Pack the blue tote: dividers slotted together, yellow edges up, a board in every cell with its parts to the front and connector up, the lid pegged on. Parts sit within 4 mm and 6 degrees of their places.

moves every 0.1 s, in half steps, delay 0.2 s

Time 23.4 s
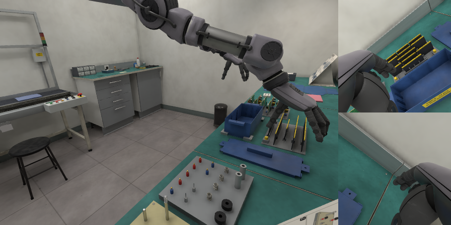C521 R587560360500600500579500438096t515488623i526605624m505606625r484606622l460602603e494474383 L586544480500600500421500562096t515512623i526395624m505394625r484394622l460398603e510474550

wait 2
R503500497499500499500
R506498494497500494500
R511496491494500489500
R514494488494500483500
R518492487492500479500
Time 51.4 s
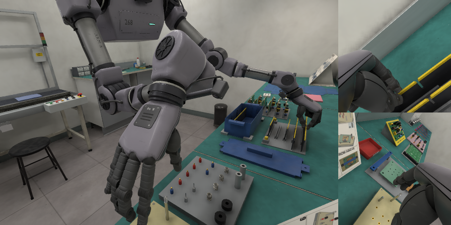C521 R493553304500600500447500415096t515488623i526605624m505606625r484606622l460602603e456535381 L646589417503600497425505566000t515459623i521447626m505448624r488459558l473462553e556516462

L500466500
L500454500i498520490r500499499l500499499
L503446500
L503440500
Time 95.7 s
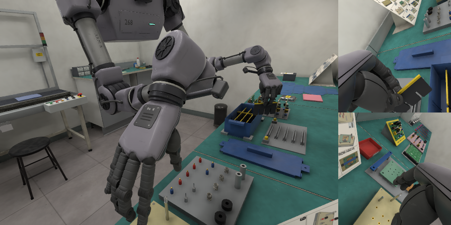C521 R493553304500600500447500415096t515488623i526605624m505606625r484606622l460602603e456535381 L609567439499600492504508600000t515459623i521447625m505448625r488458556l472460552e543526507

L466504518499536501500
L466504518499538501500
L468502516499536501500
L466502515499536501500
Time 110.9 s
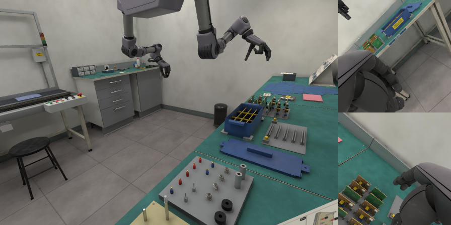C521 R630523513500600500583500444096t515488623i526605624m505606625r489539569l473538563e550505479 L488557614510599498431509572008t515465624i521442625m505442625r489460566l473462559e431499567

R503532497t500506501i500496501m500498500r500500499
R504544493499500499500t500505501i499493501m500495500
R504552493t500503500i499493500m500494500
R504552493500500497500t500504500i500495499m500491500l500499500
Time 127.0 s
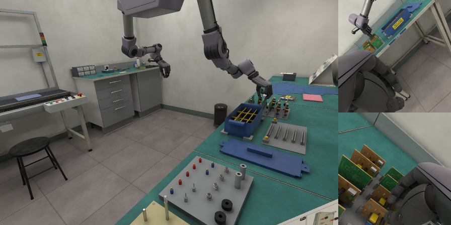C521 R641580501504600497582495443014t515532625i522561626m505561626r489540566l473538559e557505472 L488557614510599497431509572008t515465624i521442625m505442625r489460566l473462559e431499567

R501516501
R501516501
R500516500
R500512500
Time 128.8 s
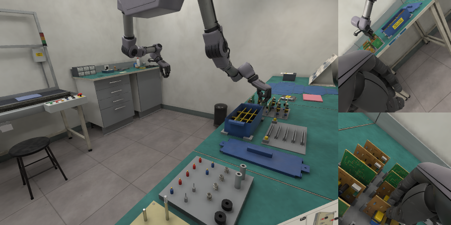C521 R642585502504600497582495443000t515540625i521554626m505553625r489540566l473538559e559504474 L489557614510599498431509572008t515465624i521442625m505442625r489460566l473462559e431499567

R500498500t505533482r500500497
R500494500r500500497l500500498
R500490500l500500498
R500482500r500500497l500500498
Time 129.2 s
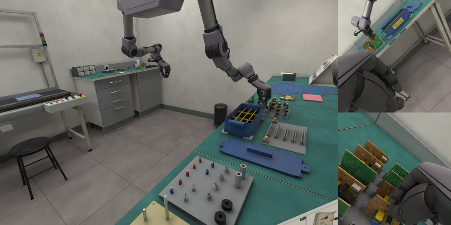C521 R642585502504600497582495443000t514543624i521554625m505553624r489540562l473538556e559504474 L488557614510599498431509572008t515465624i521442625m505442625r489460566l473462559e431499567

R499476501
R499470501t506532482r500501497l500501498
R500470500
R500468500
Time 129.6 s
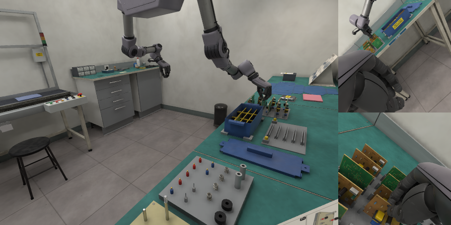C521 R641581502505600497582495443000t514543624i521554625m505553624r489540559l473538554e558505472 L488557614510599497431509572008t515465624i521442625m505442625r489460566l473462559e431499567

R501464501r500501499l500501498
R500456500
R499448499
R497444497i498481491r500501499l500501499
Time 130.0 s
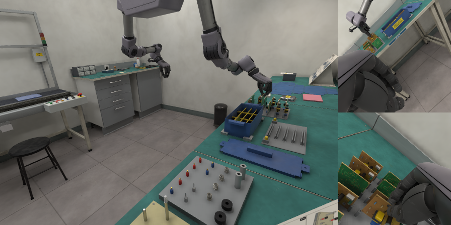C521 R641574502504600497582495443000t514543623i521554625m505553624r488541557l472539552e556506470 L488557614510599497431509572008t515465624i521442625m505442625r489460566l473462559e431499567

R496450493
R482466475
R468482455
R453496436497500500500
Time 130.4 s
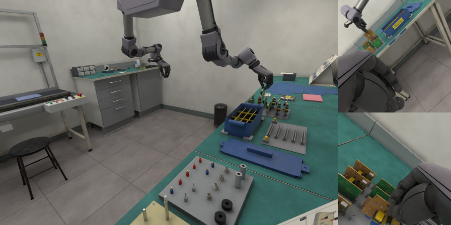C521 R641563501505600497582495443000t514543623i521554625m505553624r488542556l472540551e554507467 L488557614510599497431509572008t515465624i521442625m505442625r489460566l473462559e431499567

R450498428
R449502423
R450504425
R449504423499500499500
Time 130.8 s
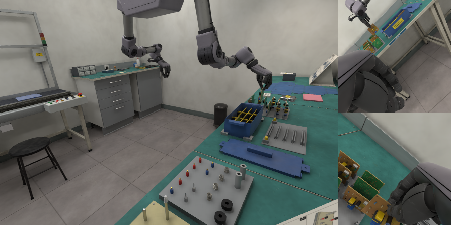C521 R631562488505600496582494443000t514543623i521554625m505553624r488543556l472540550e546509454 L488557614510599497431509572008t515465624i521442625m505442625r489460566l473462559e431499567

R449502426
R447502425
R446502426
R445504425
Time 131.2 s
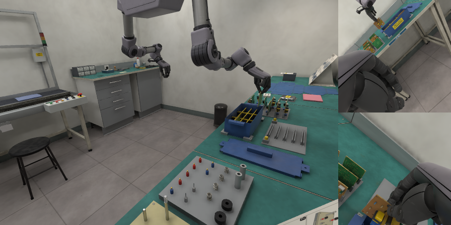C521 R621563472506600496582493443000t514543623i521554625m505553624r488543556l472540550e537508437 L488557614510599497431509572008t515465624i521442625m505442625r489460566l473462559e431499567

R443504426499500499500
R445504425
R443502423
R447502425
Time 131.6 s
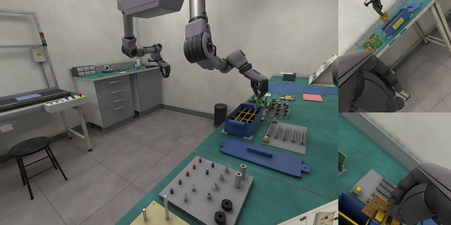C521 R609563457507600495582492443000t514543623i521554625m505553624r488543556l472540550e528503420 L489557614510599497431509572008t515465624i521442625m505442625r489460566l473462559e431499567

R447502428
R450504430499502499500
R455504435
R466502451
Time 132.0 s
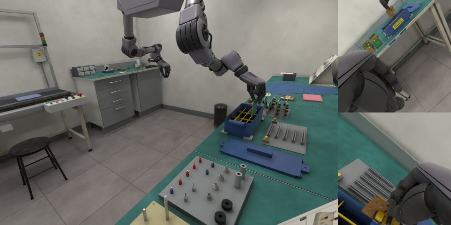C521 R598564442507600495582492443000t514543623i521554625m505553624r488543556l472540550e520493405 L488557614510599497431509572008t515465624i521442625m505442625r489460566l473462559e431499567

R478500471
hold
R497500497
hold
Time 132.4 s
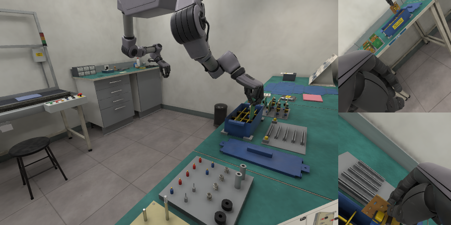C521 R592564433507600495581491443000t514543623i521554625m505553624r488543556l472540550e516485397 L488557614510599497431509572008t515465624i521442625m505442625r489460566l473462559e431499567

hold
R500502500
R501504501503498500500t507532483i498480490m500485492
R501508499
R501512496504498498500
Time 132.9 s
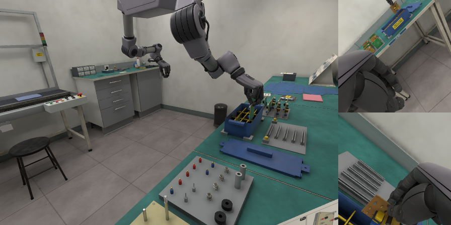C521 R592564433507600495581491443000t514543623i521554625m505553624r488543556l472540550e516484397 L488557614510599498431509572008t515465624i521442625m505442625r489460566l473462559e431499567

R501520499
R500526500
R500528500
R500528500
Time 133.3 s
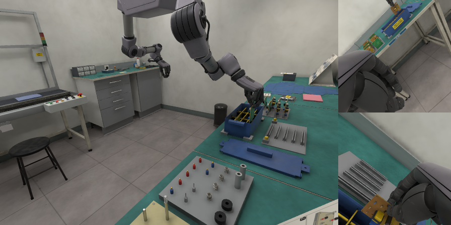C521 R592567432508600497582492443000t515543624i521554625m505553625r488543556l472540550e516484396 L488557614510599497431509572008t515465624i521442625m505442625r489460566l473462559e431499567

R500528500
R499528501
R500526503
R501522501
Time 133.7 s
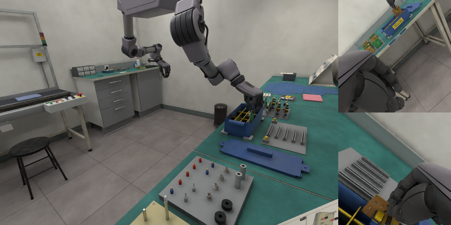C521 R592573432508600497582492443000t515543624i521554625m505553625r488543556l472540550e515487399 L488557614510599498431509572008t515465624i521442625m505442625r489460566l473462559e431499567

R501516499
R499510499
hold
hold
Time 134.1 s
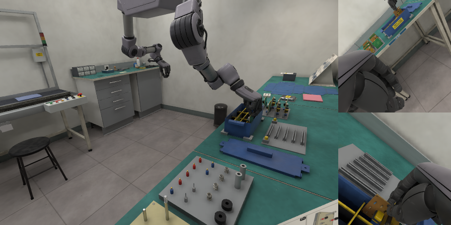C521 R592577433508600497582492443000t515543624i521554625m505553625r488543556l472540550e515489402 L488557614510599498431509572008t515465624i521442625m505442625r489460566l473462559e431499567

hold
R503502500
R501504501499500501500
R501506501
R500510500499500501500
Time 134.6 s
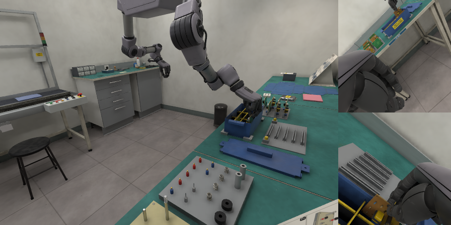C521 R592578433508600497582492443000t515543624i521554625m505553625r488543556l472540550e515489402 L488557614510599497431509572008t515465624i521442625m505442625r489460566l473462559e431499567

R501512499497500503500
R503510500
R501506501
R500504500
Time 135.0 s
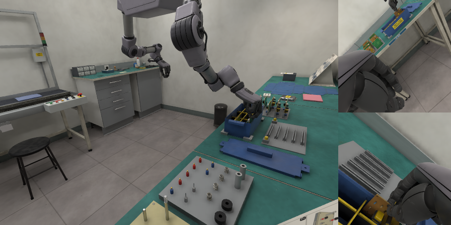C521 R592580433507600496582492444000t515543624i521554625m505553625r488543556l472540550e516491404 L488557614510599498431509572008t515465624i521442625m505442625r489460566l473462559e431499567

hold
hold
R500500500
hold
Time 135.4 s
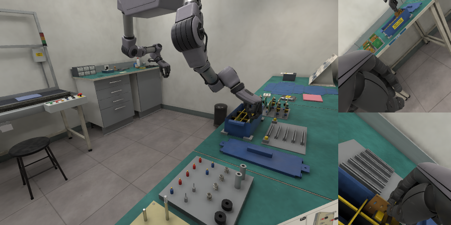C521 R593581433506600496582492444000t515543624i521554625m505553625r488543556l472540550e516491404 L488557614510599498431509572008t515465624i521442625m505442625r489460566l473462559e431499567

Rt504524489i499485493m500489494
Rt501509497i500495498m500496498
Rt500499500i500501500m500501500
hold
Ri500501500m500501500
Rt500500499
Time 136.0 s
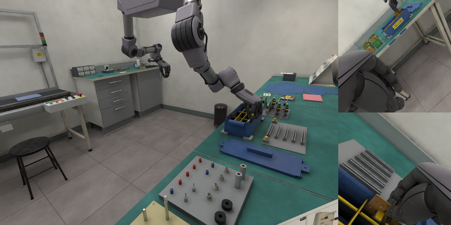C521 R593581433506600496582492444000t515541624i521555625m505554625r488543556l472540550e516491404 L488557614510599498431509572008t515465624i521442625m505442625r489460566l473462559e431499567

Rt500498500i500503500m500503500
Rt500497499i500503499m500503499
Ri500503500
Rt500497500i500501500m500501500r500499504l500498504
Rm500500501r500499505l500499504
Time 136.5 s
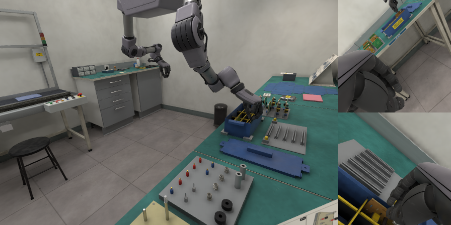C521 R593581433506600496582492444003t515539624i521558625m505557625r488543556l472540550e516491404 L488557614510599498431509572008t515465624i521442625m505442625r489460566l473462559e431499567

Ri500499500r500499505l500499504
Rr500499505l500499505
Rr500499505
Rr500499504l500499504
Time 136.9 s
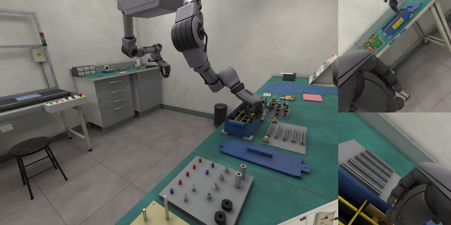C521 R593581433506600496582492444007t515536624i521559625m505558625r488541560l473539554e516491404 L488557614510599498431509572008t515465624i521442625m505442625r489460566l473462559e431499567

hold
R499494501
R496488504t500499501m500501500
R487486510
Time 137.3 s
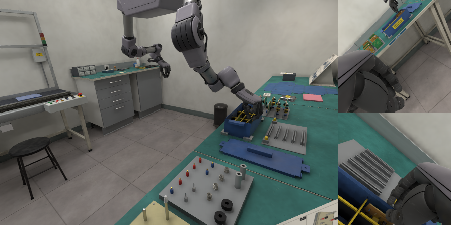C521 R593581433506600496582492444007t515536624i521558625m505558625r489540565l473538559e516491404 L488557614510599498431509572008t515465624i521442625m505442625r489460566l473462559e431499567

R478488517t501499500i500501500
R468494525m500501500
R462498531t500499500i500502500m500501500
R458502532500502500500m500501500
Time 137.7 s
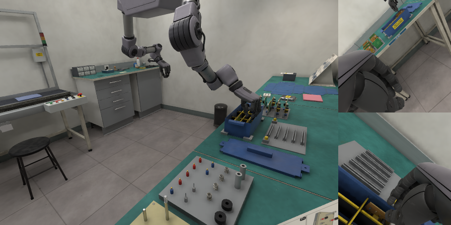C521 R590579435506600496582492444008t515535625i521558625m505559625r489540566l473538559e514491405 L489557614510599497431509572008t515465624i521442625m505442625r489460566l473462559e431499567

R461502532t500499500
R472508523
R483514515
R493516504
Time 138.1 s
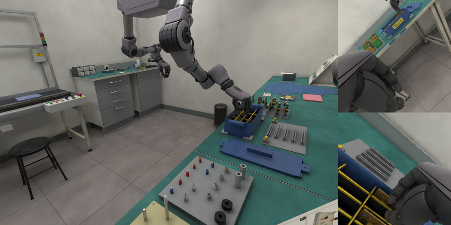C521 R582578441506600495582492443011t515534624i522560625m505560625r489540566l473538559e505492411 L488557614510599498431509572008t515465624i521442625m505442625r489460566l473462559e431499567

R497514500
hold
hold
hold
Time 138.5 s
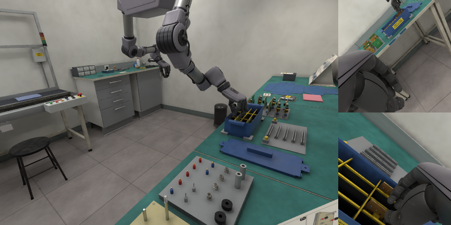C521 R580581443506600495582492443011t515534624i522560625m505560625r489540566l473538559e503493414 L488557614510599498431509572008t515465624i521442625m505442625r489460566l473462559e431499567

R500500500
hold
R500504500
R500508500
R500514500
R500518500
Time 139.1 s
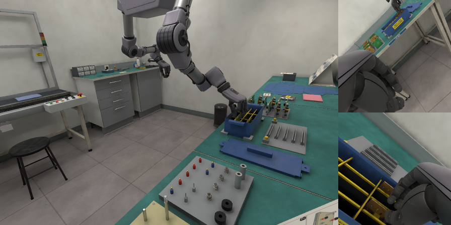C521 R580582443506600496582492443011t515534624i522560625m505560625r489540566l473538559e503493414 L488557614510599497431509572008t515465624i521442625m505442625r489460566l473462559e431499567

R499514501
R500508503501500501500
R501504501
hold
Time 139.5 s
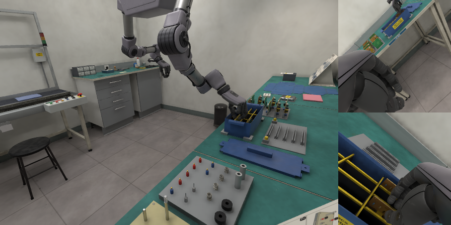C521 R580585443506600495582492443011t515534624i522560625m505560625r489540566l473538559e504494415 L488557614510599498431509572008t515465624i521442625m505442625r489460566l473462559e431499567

hold
hold
Rt500503500i500497500m500497500
Rt500504500i500495500m500495500
Rt500504500m500495500
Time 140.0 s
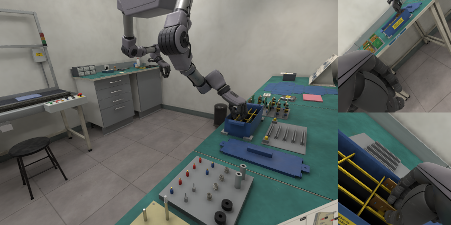C521 R580585443506600496582493443011t515534624i522560625m505560625r489540566l473538559e505495415 L488557614510599498431509572008t515465624i521442625m505442625r489460566l473462559e431499567

Rt500504500i500495500m500495500
Rt500504500i500495500m500495500
Rt500504500i500495500
Rt500505498i500497498m500497498
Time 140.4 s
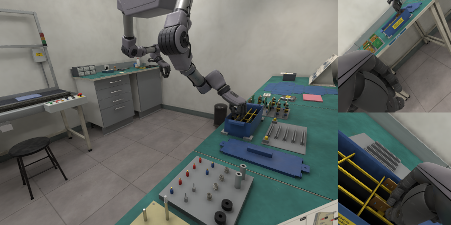C521 R580585443506600496582493443001t515539624i521555625m505554625r489540566l473538559e505495415 L488557614510599498431509572008t515465624i521442625m505442625r489460566l473462559e431499567

Rt502519492i499491496m500492495r500500498l500500498
Rt504531484i499485493m500486491r500500497
Rt505533482i499483492m500484490l500500497
Ri499482491r500500497
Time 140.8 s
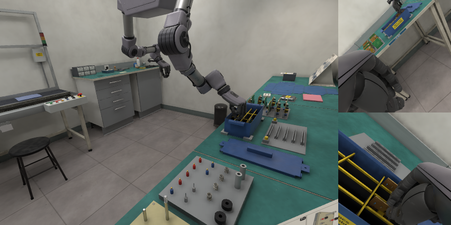C521 R580585443506600496582493443000t515541624i521553625m505552625r489540565l473538558e505495415 L488557614510599498431509572008t515465624i521442625m505442625r489460566l473462559e431499567

Rr500500497l500500498
R501498499501500501500l500500498
R503494497503500503500r500500497l500500498
R506490494504500507500
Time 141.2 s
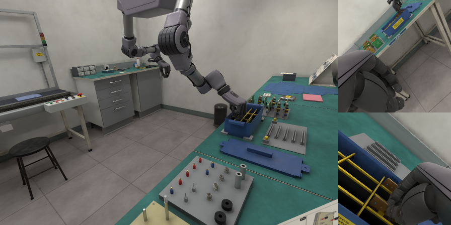C521 R580585443506600496582493443000t515542623i521553625m505552625r489540561l473538556e505495415 L489557614510599497431509572008t515465624i521442625m505442625r489460566l473462559e431499567

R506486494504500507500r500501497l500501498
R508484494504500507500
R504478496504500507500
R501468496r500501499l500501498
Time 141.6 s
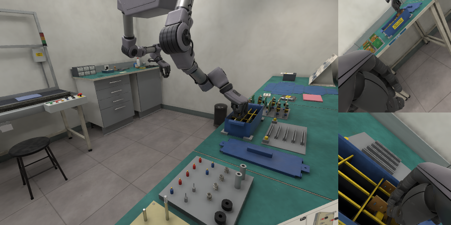C521 R581583442502600499582498443000t515542623i521553625m505552625r488541558l473538553e506494412 L489557614510599497431509572008t515465624i521442625m505442625r489460566l473462559e431499567

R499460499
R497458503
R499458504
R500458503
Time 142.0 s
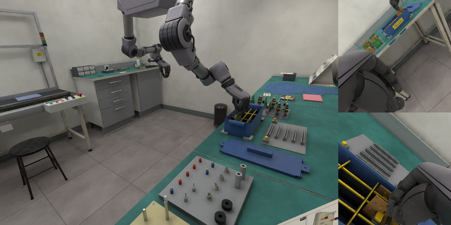C521 R581576441499600501582501443000t515542623i521553625m505552625r488542556l472539551e506491408 L488557614510599497431509572008t515465624i521442625m505442625r489460566l473462559e431499567

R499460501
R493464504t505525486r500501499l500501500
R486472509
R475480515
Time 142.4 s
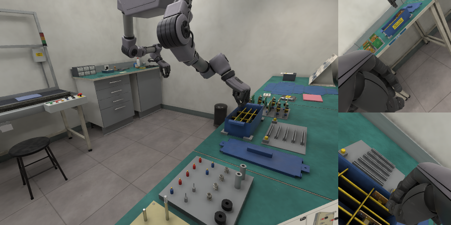C521 R581568442499600501582501443000t515548621i521551624m505548623r488542556l472540551e505488406 L488557614510599497431509572008t515465624i521442625m505442625r489460566l473462559e431499567

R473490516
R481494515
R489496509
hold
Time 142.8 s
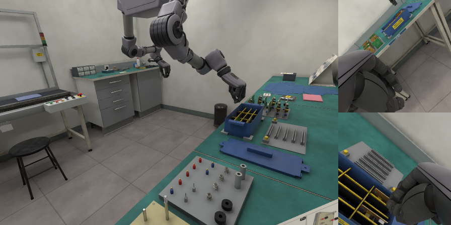C521 R576564445499600501582501443000t515548621i521551624m505548623r488543555l472540551e499487408 L488557614510599498431509572008t515465624i521442625m505442625r489460566l473462559e431499567

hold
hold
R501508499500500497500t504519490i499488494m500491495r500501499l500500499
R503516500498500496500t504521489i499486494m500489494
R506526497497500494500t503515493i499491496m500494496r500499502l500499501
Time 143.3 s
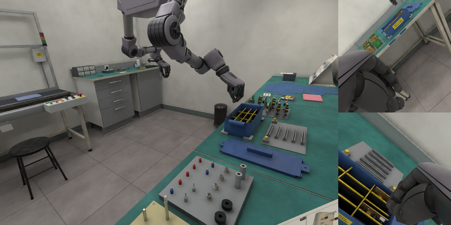C521 R576564446499600500582501443000t515548621i521551624m505548623r488543555l472540551e497487410 L488557614510599498431509572008t515465624i521442625m505442625r489460566l473462559e431499567

R508532497494500492500t501502500i500498499m500501500r500499505l500499504
R511538494493500490500t500489503i501506501m500509502r500498508l501498508
R511540497493500490500t500491503i500503501m500506502
R513540495493500490500t500489502i501505500m500508501r500499505l500499505
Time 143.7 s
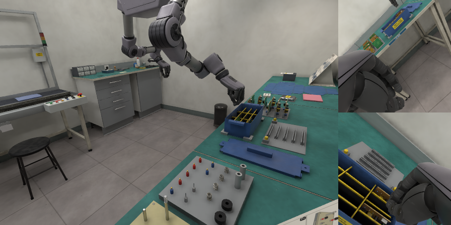C521 R577568445503600498582496443000t515547622i521552625m505549623r488542557l472540552e498489411 L489557614510599498431509572008t515465624i521442625m505442625r489460566l473462559e431499567

R510542493494500492500t500496501i500501500m500502501r500499504
R506536494496500493500t500495500i500504500m500504500r500499503
R503530497r500499502
R501522501
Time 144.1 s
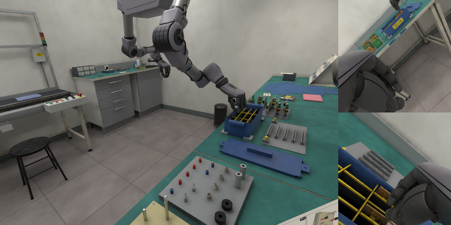C521 R579577444510599493581488443006t515536624i521557625m505557625r489541564l473538559e500493415 L488557614510599498431509572008t515465624i521442625m505442625r489460566l473462559e431499567

R503514500t500499500
R501506499
hold
hold
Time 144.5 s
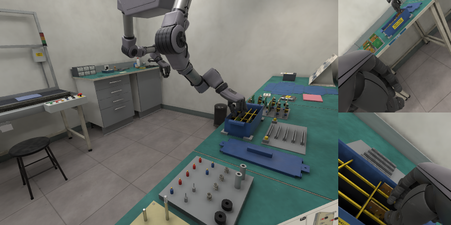C521 R580582443512599492581486443011t515533624i522560626m505560625r489540566l473538559e502494416 L488557614510599498431509572008t515465624i521442625m505442625r489460566l473462559e431499567

hold
R499502501
R499506501
R499512501
R500514500
